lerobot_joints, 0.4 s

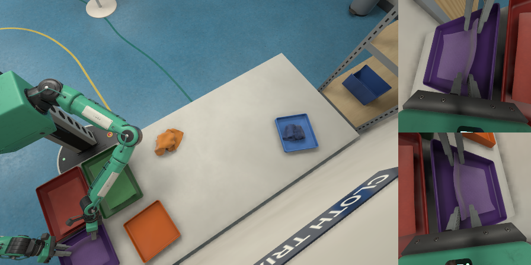R joints 62 41 -78 98 54 -43 -37, 682 -104 821, 52 47 -72, 81 0 58, 22. L joints 76 32 -98 96 48 -37 -16, 683 31 820, 52 -47 -71, -81 0 -59, 15. Torso joints 595. Base. Camera 880 557 2015, -31 17 -94, 52 85 -1
{"right_j1.pos": 61.5, "right_j2.pos": 40.9, "right_j3.pos": -78.4, "right_j4.pos": 98.3, "right_j5.pos": 53.6, "right_j6.pos": -43.0, "right_j7.pos": -36.5, "right_grip.pos": 20, "left_j1.pos": 75.8, "left_j2.pos": 32.3, "left_j3.pos": -98.1, "left_j4.pos": 95.7, "left_j5.pos": 47.8, "left_j6.pos": -37.3, "left_j7.pos": -16.3, "left_grip.pos": 13, "t1.pos": 594.7, "forward.pos": 0.0, "left.pos": 0.0, "turn_left.pos": 0.0}

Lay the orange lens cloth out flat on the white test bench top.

{"right_j1.pos": 63.3, "right_j2.pos": 42.4, "right_j3.pos": -78.5, "right_j4.pos": 99.5, "right_j5.pos": 59.5, "right_j6.pos": -45.5, "right_j7.pos": -38.6, "right_grip.pos": 24, "left_j1.pos": 78.6, "left_j2.pos": 33.7, "left_j3.pos": -99.5, "left_j4.pos": 97.5, "left_j5.pos": 54.4, "left_j6.pos": -38.1, "left_j7.pos": -18.1, "left_grip.pos": 24, "t1.pos": 599.5, "forward.pos": 0.0, "left.pos": -0.2, "turn_left.pos": 0.0}
